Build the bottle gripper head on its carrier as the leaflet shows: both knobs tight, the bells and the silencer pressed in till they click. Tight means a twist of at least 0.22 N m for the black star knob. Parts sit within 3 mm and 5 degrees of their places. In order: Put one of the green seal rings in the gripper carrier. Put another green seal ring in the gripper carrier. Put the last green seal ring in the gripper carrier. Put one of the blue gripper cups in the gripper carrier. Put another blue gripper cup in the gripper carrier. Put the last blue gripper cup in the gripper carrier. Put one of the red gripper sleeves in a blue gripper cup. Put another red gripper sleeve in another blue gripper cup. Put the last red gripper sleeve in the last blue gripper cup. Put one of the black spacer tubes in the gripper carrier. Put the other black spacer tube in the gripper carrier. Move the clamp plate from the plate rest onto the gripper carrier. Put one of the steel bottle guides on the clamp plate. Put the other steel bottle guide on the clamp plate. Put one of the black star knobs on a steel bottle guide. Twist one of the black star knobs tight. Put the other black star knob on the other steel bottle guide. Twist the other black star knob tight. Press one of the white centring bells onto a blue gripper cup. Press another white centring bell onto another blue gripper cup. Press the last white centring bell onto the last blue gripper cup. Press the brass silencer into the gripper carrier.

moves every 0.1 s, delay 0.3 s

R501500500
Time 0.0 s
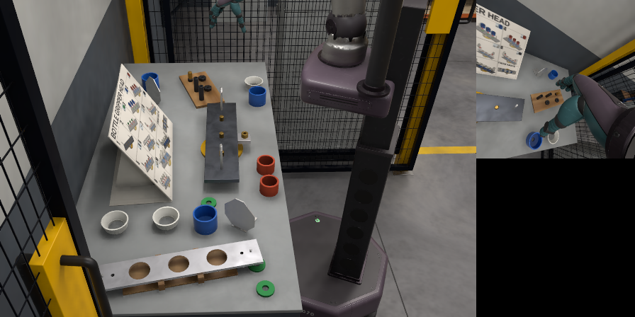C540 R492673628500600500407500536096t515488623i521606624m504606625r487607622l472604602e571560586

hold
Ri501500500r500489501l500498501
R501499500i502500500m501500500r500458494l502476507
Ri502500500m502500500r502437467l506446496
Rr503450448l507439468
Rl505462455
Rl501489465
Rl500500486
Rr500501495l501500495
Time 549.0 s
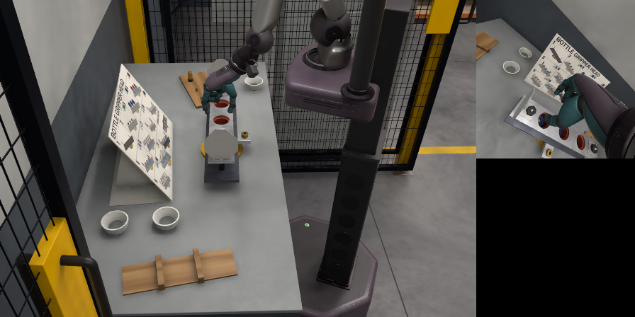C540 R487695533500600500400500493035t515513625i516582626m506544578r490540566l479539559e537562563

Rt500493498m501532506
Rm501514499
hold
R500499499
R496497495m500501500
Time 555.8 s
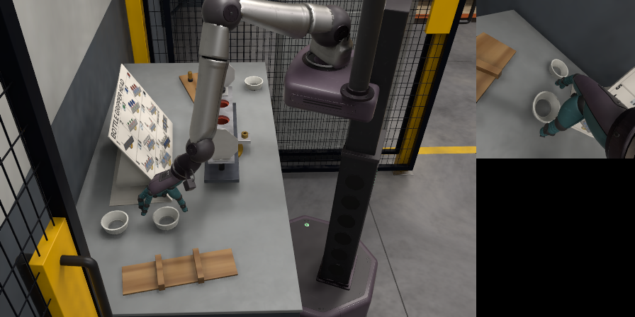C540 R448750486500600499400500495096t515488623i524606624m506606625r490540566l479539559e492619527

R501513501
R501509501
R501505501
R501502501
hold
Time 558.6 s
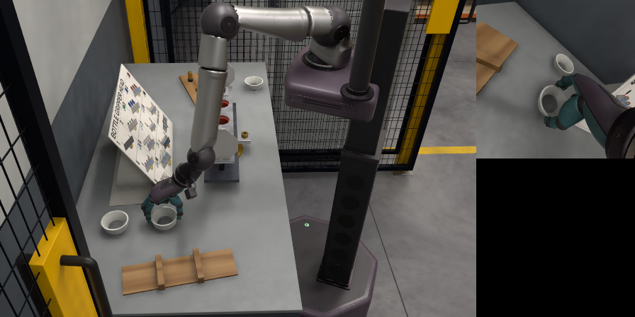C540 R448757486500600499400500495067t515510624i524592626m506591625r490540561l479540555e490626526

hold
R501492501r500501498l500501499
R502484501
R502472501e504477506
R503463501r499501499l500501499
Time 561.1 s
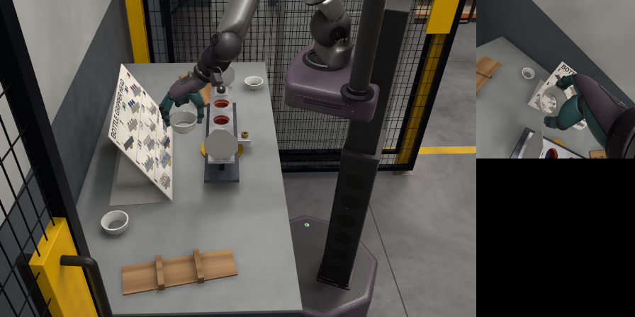C540 R466686511500600500400500494067t515510624i524591625m506591625r490542556l478542551e529566556

R529505550
R529511548
R526521543
R524530537
R522539531
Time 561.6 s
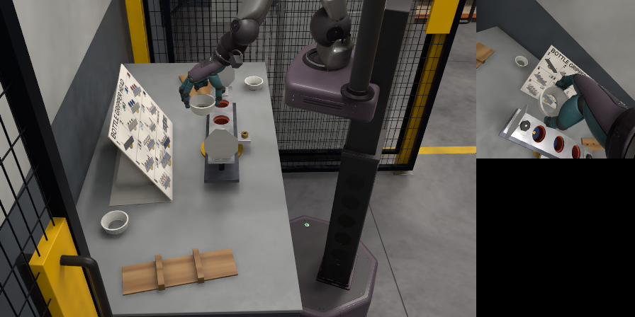C540 R478686531500600500400500494067t515510624i524591625m506591625r490542556l478542551e543560562

R520545526
R516549518
R511551511e422549530
R507550505
R503546503
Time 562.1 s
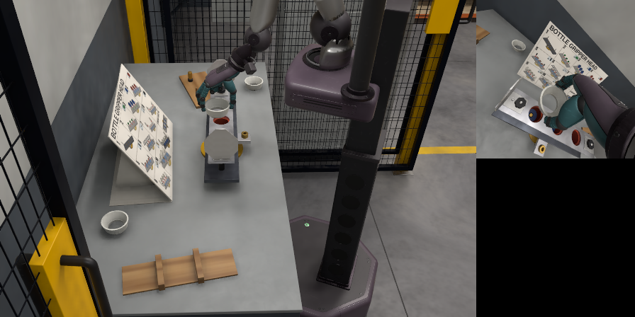C540 R487701546500600500400500494066t515510624i524591625m506591625r490542556l478542551e533564571

R501537502
R501527502
R501515501
R501507501
hold
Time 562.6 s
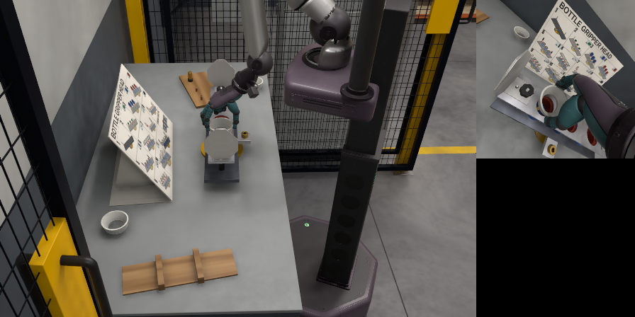C540 R489720548500600500400500494066t515510624i524591625m506591625r490542556l478542551e504585580

hold
Rt502520498r500501500
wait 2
R502500502
R502501503
R502501504
R502501503
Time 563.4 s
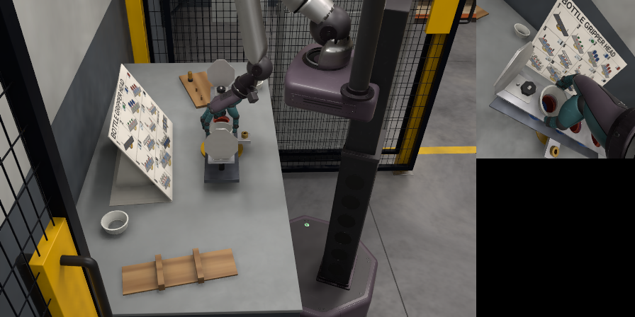C540 R489723548500600500400500494066t515510624i524591625m506591625r490543556l478542551e500590581

R501502502
hold
hold
hold
hold
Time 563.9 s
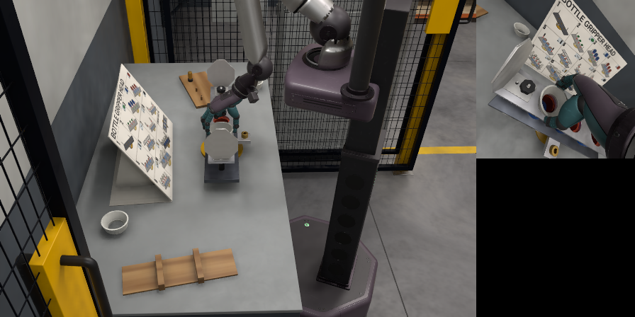C540 R489724549500600500400500494066t515510624i524591625m506591625r490543556l478542551e499591582

R502500501
hold
R502501501
R502501501
R501502501
hold
R501502501
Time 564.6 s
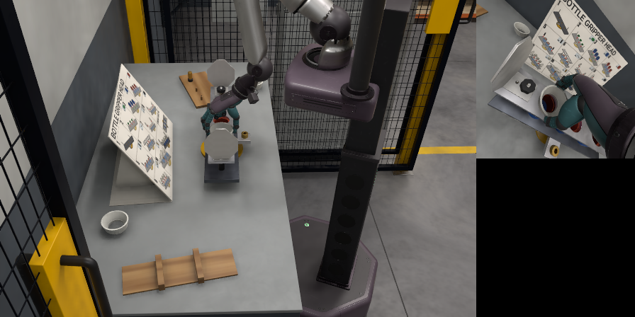C540 R489725549500600500400500494066t515510624i524591625m506591625r490543556l478542551e499592582

hold
R501502501
R501503501
hold
R501502501
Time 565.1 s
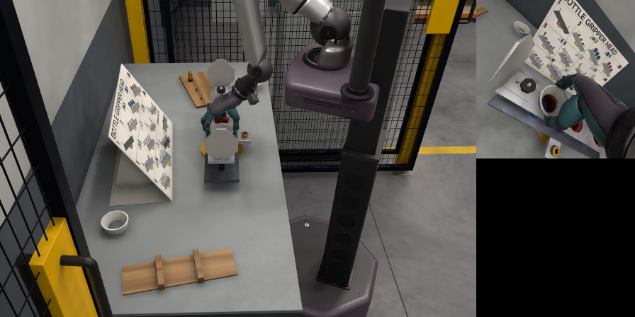C540 R489726549500600500400500494066t516510624i524591625m506591625r490543556l478542551e498593582

R502501500
R502502500
hold
R502502501t500520498
hold
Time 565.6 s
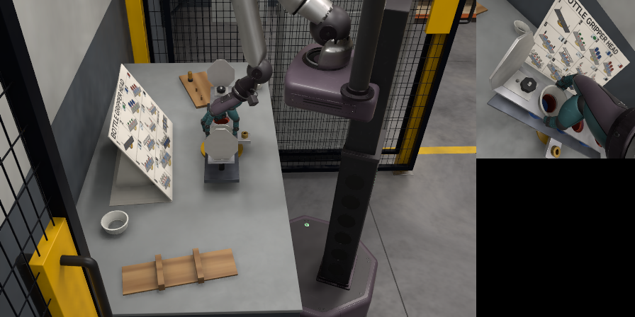C540 R489727549500600500400500494066t516510624i524591625m506591625r490543556l478542551e497595582

R501502501
R501503502
R501499501
hold
hold
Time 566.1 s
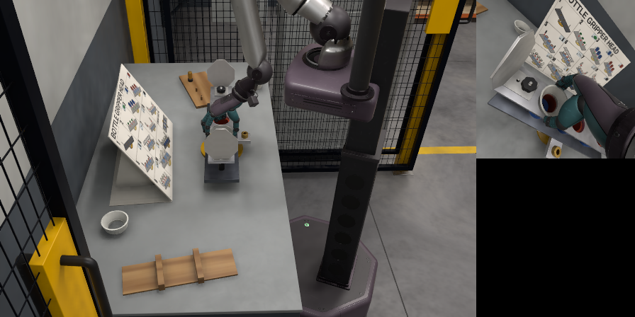C540 R489727549500600500400500494066t516510624i524591625m506591625r490543556l478542551e497595582

hold
Rt499520498i499490501
hold
hold
R502499502
hold
R502498502
hold
R501499501
R502499501
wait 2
Rt498520497
hold
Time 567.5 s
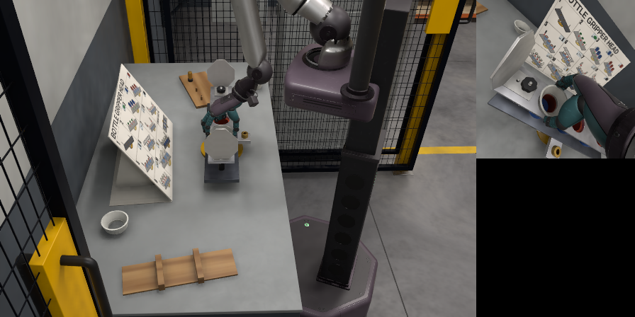C540 R489727549500600500400500494066t516511624i524592626m506591625r490543556l478542551e497595582

Rt498518498i499490501m500491500
Rt499508500i500496501m500496500
Rt500499500i500501500m500501500
Rt500497500i500502500m500502500
Rt500496500i500504500m500504500
Rt499483500i499508500m500512500r500499502l500499501
R501500501t500480499i499510499m500513500r500498506l501498505
Rt500485498i499508499r500499505l500498504
Ri500503499l501498504
Rr500500502l501498503
